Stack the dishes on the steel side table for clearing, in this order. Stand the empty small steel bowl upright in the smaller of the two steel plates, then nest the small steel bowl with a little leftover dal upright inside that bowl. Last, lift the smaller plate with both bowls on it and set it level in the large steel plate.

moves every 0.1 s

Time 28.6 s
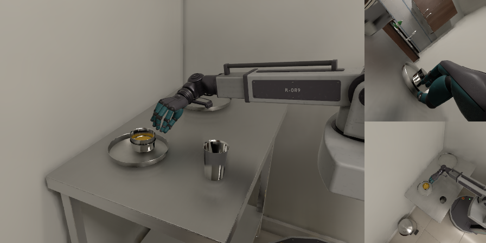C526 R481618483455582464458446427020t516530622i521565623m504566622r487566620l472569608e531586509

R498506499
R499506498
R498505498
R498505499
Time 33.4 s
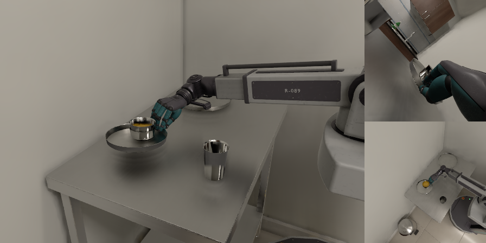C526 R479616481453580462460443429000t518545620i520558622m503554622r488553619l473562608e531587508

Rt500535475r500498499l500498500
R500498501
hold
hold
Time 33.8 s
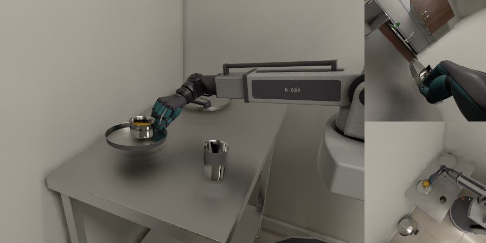C526 R479615481453580462460442429000t518545620i520558622m503554622r488553618l472560608e531586508

R502496503499501501500t499535475m502485491l500498500
R505493506499502501500
R510492513500504501500
R515494520500507500500t498535475r500499500l501497500
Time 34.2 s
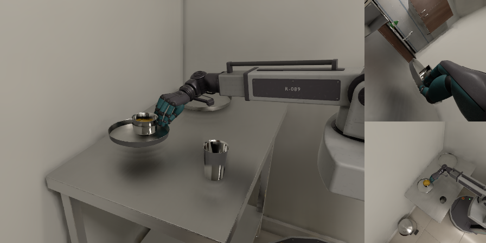C526 R482613485451579465457442430000t518545620i520558622m505554623r488553618l472558608e534584509

R521496527500509500500
R525497532500510500500
R526498535500511500500
R526499536500512500500
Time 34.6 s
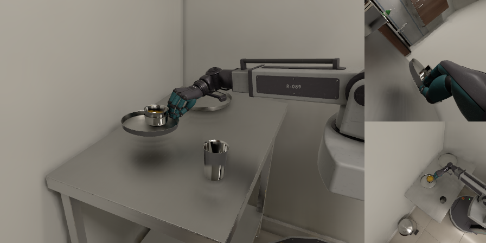C526 R492612498447580473447443438000t517545620i520558622m505554623r488554619l473556607e547582515

R526499535500512500500r500497499l500499500
R526499535500511500500
R526499535500511500500
R526500536500512500500t497535476l500499500
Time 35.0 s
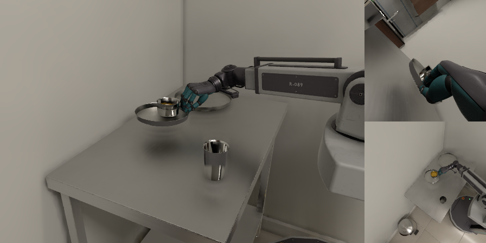C526 R503612513443580482437443447000t517545620i520558622m505554623r487553619l473555607e560582520

R525499536500512499500
R524499535501512499500
R523499535501512500500
R523499535501512500500l500499500
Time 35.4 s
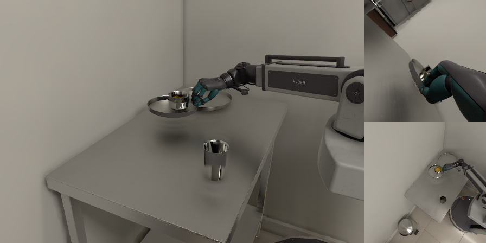C526 R513612528442581493428444459000t517545620i520558622m505554623r487553619l473554607e572581525

R523499535500512500500
R522499535500512500500
R521499534501512500500
R521499535501512500500
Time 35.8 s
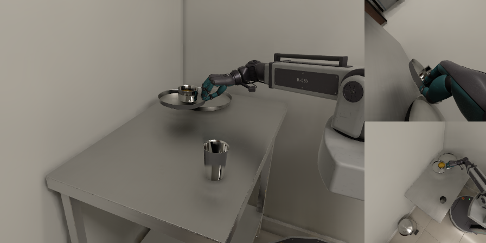C526 R523612543442581503422445471000t517545620i520558622m505554623r487553619l473553607e582581530

R521499535501512500500
R520499535501512500500t496535476l500499500
R519499534501512500500
R519500534500512500500
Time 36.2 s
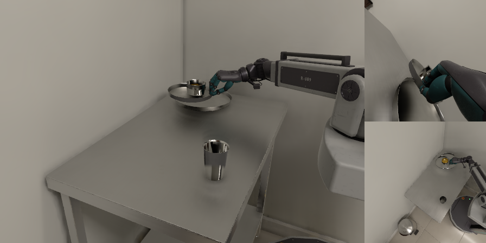C526 R532611557444582513417446485000t516545620i520558622m505554623r487553619l473553607e590580535

R518501533500511499500
R516502531501511499500m500484490l500501500
R513504526501509500500
R510507520501507500500
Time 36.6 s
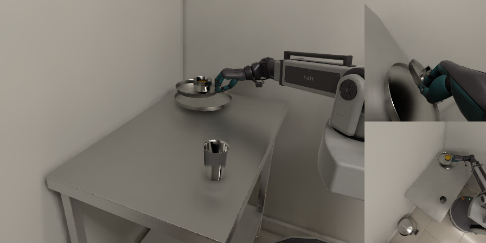C526 R539613570447582521415447496000t516545620i520558622m505554623r487553619l473553607e595581540

R506509513501505500500
R502508506
R500505502
hold
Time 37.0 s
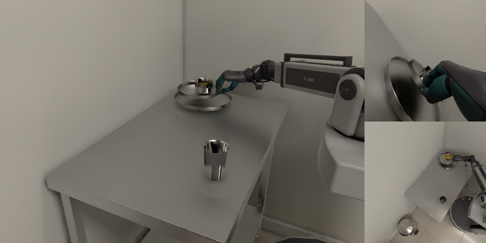C526 R540616572448582523415447499000t516545620i520558622m505555622r487553619l473553607e596583542

hold
hold
hold
R499499500501500501500
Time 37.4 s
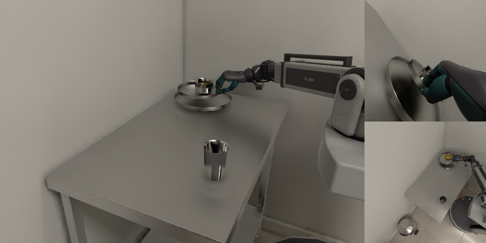C526 R540616572448582523415447498000t516545620i520558622m505555622r487553619l473553607e596583541

R498500499
hold
hold
hold
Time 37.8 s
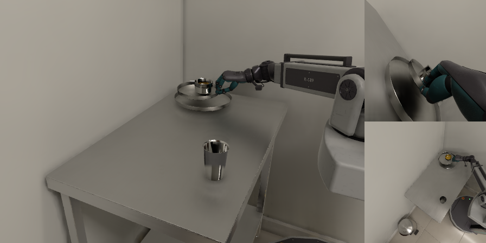C526 R540616572448582524415447498000t516545620i520558622m505555622r487554619l473553607e596584541

R500503500
R501507499499500501500
R502512499498500501500
R502514499m500483490r501498499
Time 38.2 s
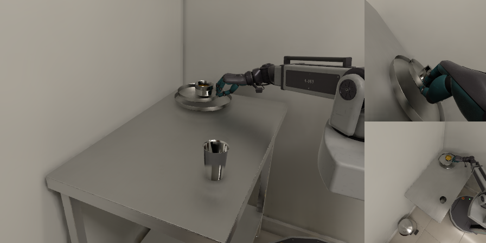C526 R540620572448582522415447499000t516545620i520558622m505555622r487554619l473553607e597586541

R501513500499500500500
R500511500499500500500
R500507500499500501500
R500505500499500501500
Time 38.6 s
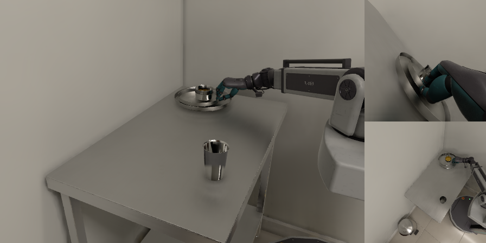C526 R541624571448583521416446500000t516545620i520558622m505555623r488554619l473553607e597590542

hold
hold
Rt497534476m501482489
hold
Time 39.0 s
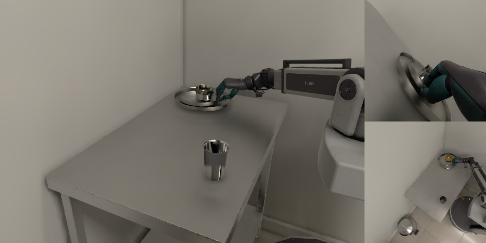C526 R541624571448583520416446500000t516545620i520558622m504555622r488554619l473553607e597590542

R499500500
hold
Rm502481489
hold
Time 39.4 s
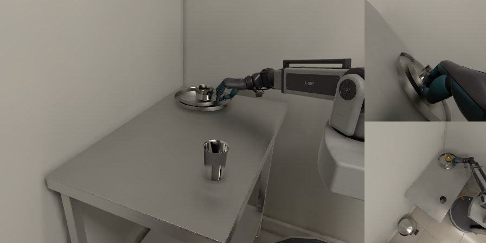C526 R541624571448583520416446500000t515545620i520558622m503555622r488554619l473553607e597590542

hold
hold
hold
hold
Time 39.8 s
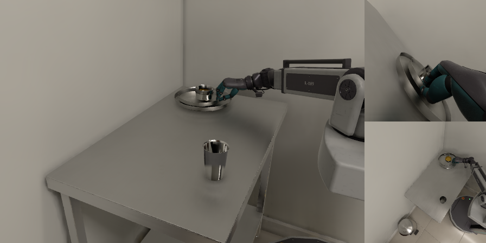C526 R541624571448583520416446500000t515545620i520558622m505555623r488554619l473553607e597590542

Rt499533478i499478491m500483490r500498500
R499501500500500499500t497517492i500490497m500491496r500499500
R499501501t499500500i499500500m500500499r500500499
R498501501499500498500t499499500i499501500m500500499r500500499l500501500
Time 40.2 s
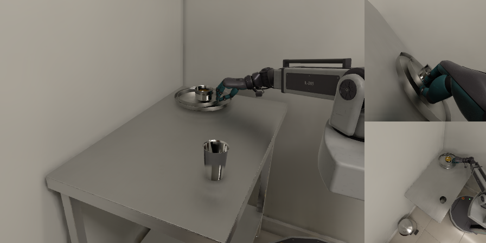C526 R541624571449583520415448501000t516544621i520559622m505557623r488556620l473553607e597590542

R498501501499500498500i499500500m500500499r500500499
R498500500499500497500t499500499i499500500m500500499r500501500l500502500
R499498500t500499499i499501500m500501500r500502500l500502500
R499497501t500494500i500505501m500505500r500506500l500507501
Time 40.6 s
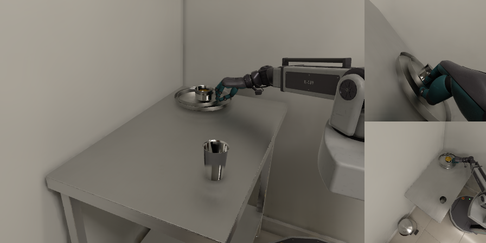C526 R541624571451585519413450501003t516542620i520560622m505558623r487557619l473555607e596588542

R499496501500500499500t500488501i501508501m500508501r500509500l500509501
R500494500t499488501i501506500m499507500
R500491499t499493501i501502500l501503500
R502485499i501499500l501502500
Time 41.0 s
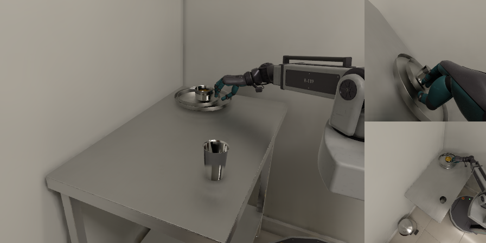C526 R541621571452586519413451501021t515530621i521567623m504565623r487566619l473563608e596586542

R503478499i500498500l500503500
R505470498l499504500
R506465497l499504500
R507464497l499501500
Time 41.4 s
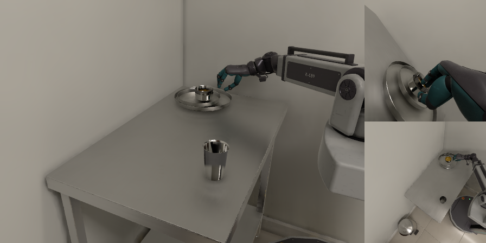C526 R543608570452586519413451501020t515530622i521565623m504565623r487566619l473568608e598576541

R507468498
R505477498
R503485499
R501493500
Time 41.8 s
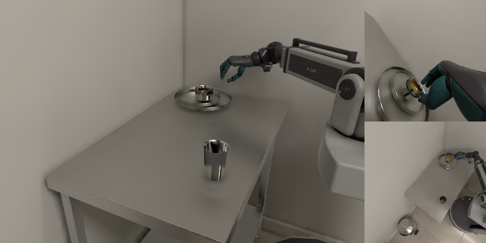C526 R546599569452586519413451501020t515530622i521565623m504565623r487566619l472567608e600567539

R499498500
hold
hold
hold
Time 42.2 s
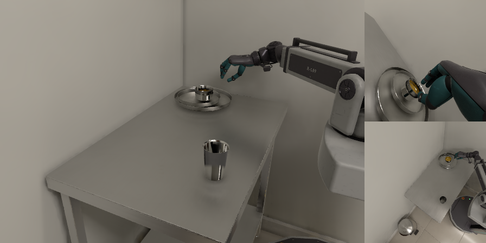C526 R546598569452586519413451501020t515530622i521565623m504565623r487566619l472567608e600567539

hold
hold
hold
hold
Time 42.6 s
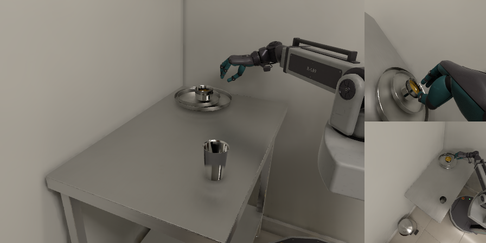C526 R546598569452586519413451501020t515530622i521565623m504565623r487566619l472567608e600567539

hold
hold
hold
hold
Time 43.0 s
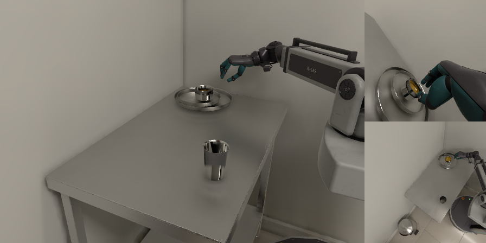C526 R546599569452586519413451501020t515530622i521565623m504565623r487566619l472567608e600567539

hold
hold
hold
hold
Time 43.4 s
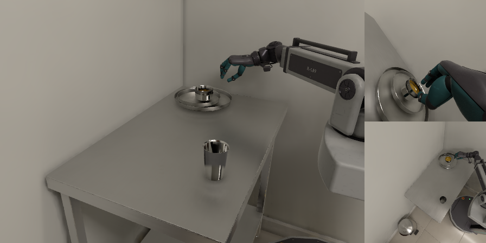C526 R546599569452586519413451501020t515530622i521565623m504565623r487566619l472567608e600567539

done
